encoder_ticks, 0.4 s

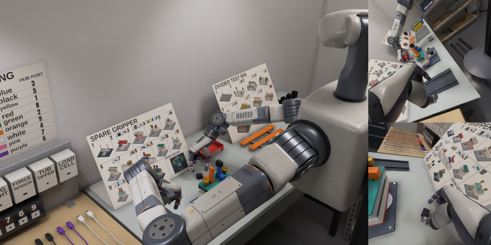R joints 56 15 -72 40 105 -54 -45, 621 -54 47, -29 19 -94, 56 83 -1, 25, tips 15 19 125, 15 74 126, 6 44 74, -10 40 66, -22 40 59. L joints 25 71 -40 108 103 -64 -66, 415 297 169, 0 0 -100, -9 100 0, 25, tips 15 -19 124, 15 -74 125, 6 -44 74, -10 -40 66, -21 -39 60. Torso joints 817. Base. Camera -325 947 1059, 63 -60 -50, -69 -72 0
2690,2218,1234,2507,3237,1437,1538,25,15,19,125,15,74,126,6,44,74,-10,40,66,-22,40,59,2334,2853,1589,3272,3216,1322,1301,25,15,-19,124,15,-74,125,6,-44,74,-10,-40,66,-21,-39,60,817,0,0,2048

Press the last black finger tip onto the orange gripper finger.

2675,2153,1265,2369,3255,1425,1431,25,15,19,125,15,74,126,6,43,74,-10,40,66,-22,40,59,2334,2854,1589,3273,3216,1323,1302,25,15,-19,124,15,-74,125,6,-44,74,-10,-40,66,-22,-39,59,817,0,0,2048
